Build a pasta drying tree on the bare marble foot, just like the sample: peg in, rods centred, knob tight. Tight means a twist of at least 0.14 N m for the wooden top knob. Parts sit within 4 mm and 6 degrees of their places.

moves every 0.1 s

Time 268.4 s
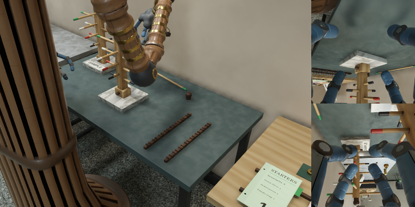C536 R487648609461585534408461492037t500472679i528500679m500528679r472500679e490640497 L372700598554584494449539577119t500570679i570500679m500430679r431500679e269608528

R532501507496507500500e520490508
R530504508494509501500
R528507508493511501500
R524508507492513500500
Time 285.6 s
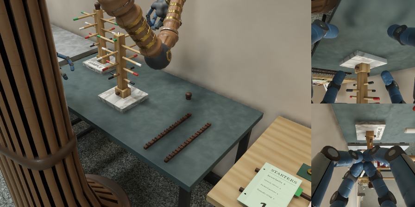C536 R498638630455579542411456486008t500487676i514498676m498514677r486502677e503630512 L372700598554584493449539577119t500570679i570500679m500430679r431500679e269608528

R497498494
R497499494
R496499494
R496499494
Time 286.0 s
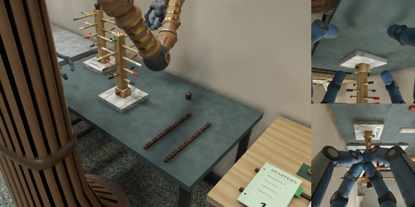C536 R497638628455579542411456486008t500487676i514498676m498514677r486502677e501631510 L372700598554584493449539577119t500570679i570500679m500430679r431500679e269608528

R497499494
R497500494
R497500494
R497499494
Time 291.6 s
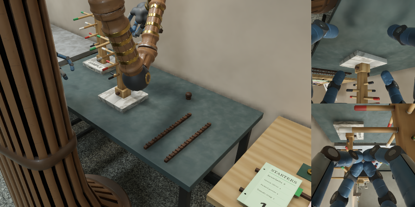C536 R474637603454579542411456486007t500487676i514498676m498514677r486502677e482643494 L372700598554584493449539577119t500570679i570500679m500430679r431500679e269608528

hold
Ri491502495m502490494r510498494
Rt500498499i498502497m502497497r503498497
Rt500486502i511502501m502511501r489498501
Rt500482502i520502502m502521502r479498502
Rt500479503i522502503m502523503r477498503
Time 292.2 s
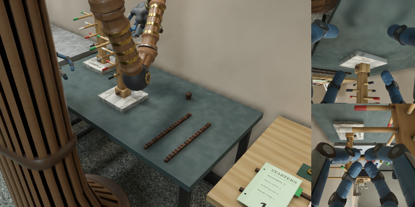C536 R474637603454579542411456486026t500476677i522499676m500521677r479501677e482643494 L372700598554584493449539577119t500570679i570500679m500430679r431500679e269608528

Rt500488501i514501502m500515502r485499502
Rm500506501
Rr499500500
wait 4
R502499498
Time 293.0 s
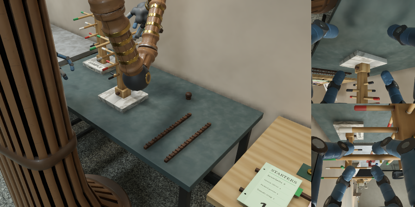C536 R474637603454579542411456486052t500464678i536500678m500536679r464500679e482643494 L372700598554584493449539577119t500570679i570500679m500430679r431500679e269608528

R503497498
R505495497
R508494497
R511493497
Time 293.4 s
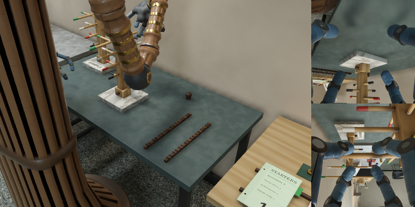C536 R477635603455579542411456486052t500464678i536500678m500536679r464500679e483643494 L372700598554584493449539577119t500570679i570500679m500430679r431500679e269608528

R515493496
R520494495
R529497494
R536501492
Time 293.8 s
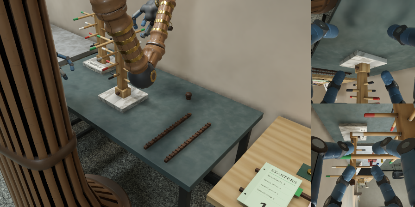C536 R488634601454579542411456486052t500464678i536500678m500536679r464500679e488641495 L372700598554584493449539577119t500570679i570500679m500430679r431500679e269608528

R542506490499500500500
R546510490498500498500
R547513489497500496500
R545516489496500495500
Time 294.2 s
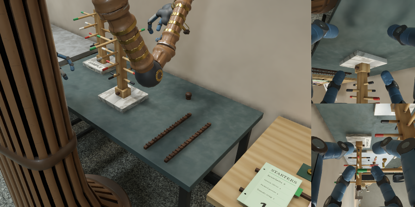C536 R508639597457581539410459487052t500464678i536500678m500536679r464500679e494640494 L373700598554584494449539577119t500570679i570500679m500430679r431500679e269608528

R543520490494500493500
R541525492493500491500
R538529493492501490500
R536531492492501490500
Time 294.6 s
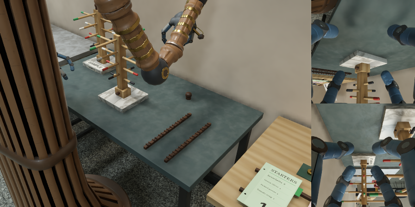C536 R525651593467590529406468491052t500464678i536500678m500536679r464500679e500637495 L372700598554584494449539577119t500570679i570500679m500430679r431500679e269608528

R533533492492500490500e510496497
R531536492492500489500
R527539493492500489500
R523541495492500490500
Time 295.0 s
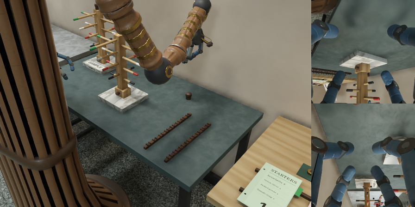C536 R539668590479596518402480493052t500464678i536500678m500536679r464500679e503636494 L372700598554584494449539577119t500570679i570500679m500430679r431500679e269608528

R520543496492500490500
R517545496492500490500
R513546497493501490500
R509546499494501491500
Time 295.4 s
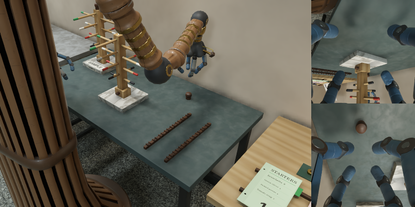C536 R547688588492600506400492495052t500464678i536500678m500536679r464500679e503636494 L373700598554584494449539577119t500570679i570500679m500430679r431500679e269608528

R505546499496500493500
R503544499497499494500
R502538499498500495500
R501531500499500497500
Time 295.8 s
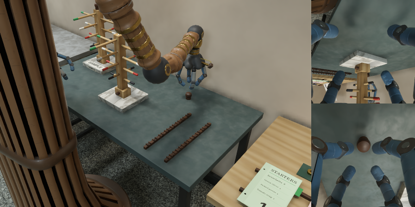C536 R549706588499600500400499495052t500464678i536500678m500536679r464500679e501636495 L372700598554584494449539577119t500570679i570500679m500430679r431500679e269608528

R500522500500500498500
R500512500
R499505500
hold
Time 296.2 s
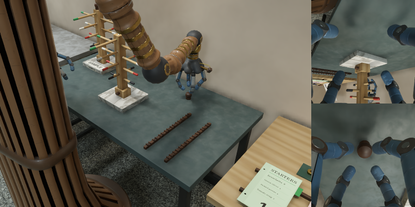C536 R549711588500600500400500495052t500464678i536500678m500536679r464500679e501636496 L372700598554584494449539577119t500570679i570500679m500430679r431500679e269608528

hold
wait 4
R500500500
hold
R500499499
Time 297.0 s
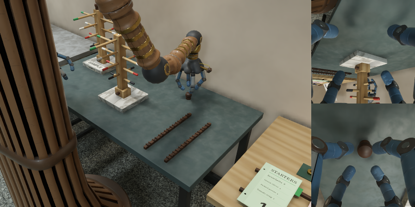C536 R549712589500600500400500495052t500464678i536500678m500536679r464500679e501636496 L372700598554584493449539577119t500570679i570500679m500430679r431500679e269608528

hold
hold
R500501498m500499500r501500500
R499504498t500503499i495500498m500494498r506500498
R499507498t500501500i499500500m500498500r502500500
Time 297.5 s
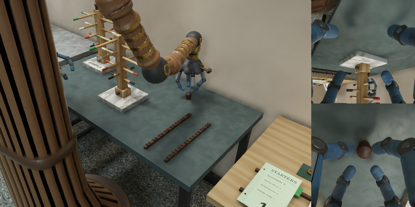C536 R549713588500600500400500495049t500465678i534500678m500533678r467500678e500636496 L372700598554584494449539577119t500570679i570500679m500430679r431500679e269608528

R498509498t500501500i497500499m500497499r503500499
R498511499t500505499i493500498m500493498r507500498
R498512499t500499500i501500500m500499500r501500500
R500511499t500503499i496500499m500495498r505500498
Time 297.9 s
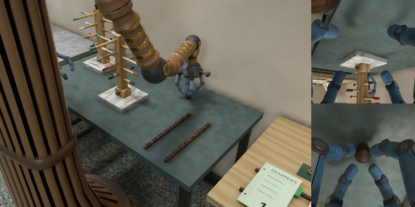C536 R548718588500600500400500495043t500467678i531500677m500529677r471500677e500637496 L372700598554584494449539577119t500570679i570500679m500430679r431500679e269608528

R501510499t500498501i504500502m500505502r495500502
R501508499
R500507498
R500507499
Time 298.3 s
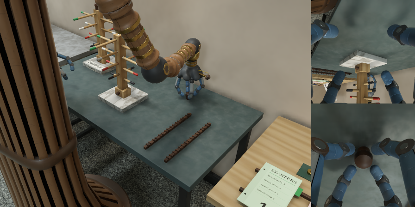C536 R548722588500600500400500495047t500466678i533500678m500533679r467500679e500636497 L372700598554584494449539577119t500570679i570500679m500430679r431500679e269608528

R500507499
R500504499
R500502499
hold
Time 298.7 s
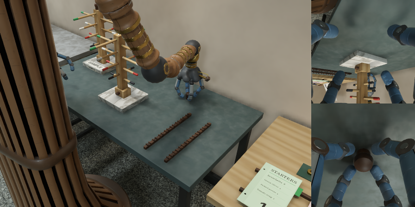C536 R548724588500600500400500495048t500466678i533500679m500534679r466500679e500636497 L372700598554584493449539577119t500570679i570500679m500430679r431500679e269608528

hold
R500499498
hold
Rt500502500i498500500m500497500r503500500
Rt500508500i492500500m500495500r505500500
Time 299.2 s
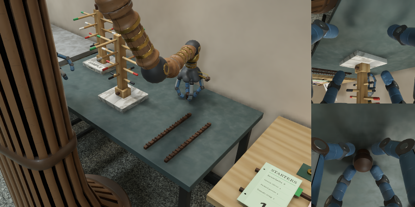C536 R548724588500600500400500495046t500467679i533500679m500533679r467500679e500636497 L372700598554584493449539577119t500570679i570500679m500430679r431500679e269608528

Rt500510500i490500500m500495500r505500500
Rt500504500i495500500m500495500r505500500
Rt500504500i496500500m500495500r505500500
Rt500501500i499500500m500499500r501500500
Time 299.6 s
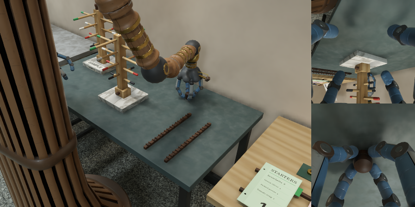C536 R548724588500600500400500495033t500475679i526500679m500527679r473500679e500636497 L372700598554584493449539577119t500570679i570500679m500430679r431500679e269608528

Rt500505498i493500497m500494497r505500497
Rt500507496i488500494m500489494r510500494
Rt500509495i486500493m500486493r514500493
Ri490500495m500490495r511500495
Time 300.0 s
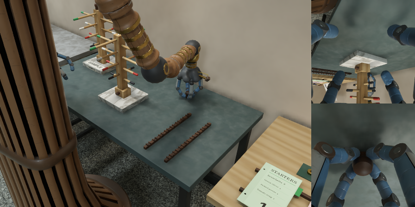C536 R548724588500600500400500495025t500478677i521500677m500523677r477500677e500636497 L372700598554584493449539577119t500570679i570500679m500430679r431500679e269608528

hold
hold
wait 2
R500498499 L500498499
R500495499e503495501 L500495499e500496501
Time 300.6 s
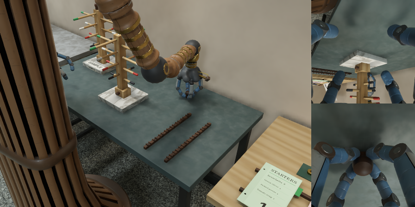C536 R548723588500600500400500495025t500478677i521500677m500523677r477500677e500636497 L372700598554584494449539577119t500570679i570500679m500430679r431500679e269608528

R500491499e503490501 L500491498e500492501
R501487499e502485502 L500487498e501488501
R500484499e501482502 L500484499e501485501
R500480499e501479501 L500480499e501481501
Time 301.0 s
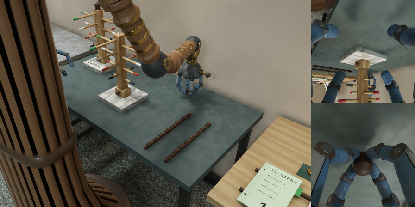C536 R548717588500600500400500495025t500478677i521500677m500523677r477500677e500631497 L372693598554584494449539577119t500570679i570500679m500430679r431500679e269602528

R500476498e501478501 L500476499e500479501
R500473498e501478500 L500473499e499477501
R500474499e501478501 L500474499e499478501
R500476499e502478502 L500476498e500479501
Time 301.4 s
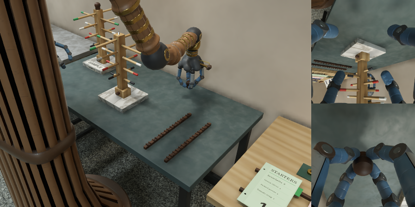C536 R548706588500600500400500495025t500478677i521500677m500523677r477500677e500622496 L372682598554584494449539577119t500570679i570500679m500430679r431500679e268592528

R500478499e502478502 L501478498e500480501
R500479499m499492496r509500496e502478502 L501479499e500480501
R500481499e501478502 L500480499e501481501
R501480498e501478502 L500479499e501480501
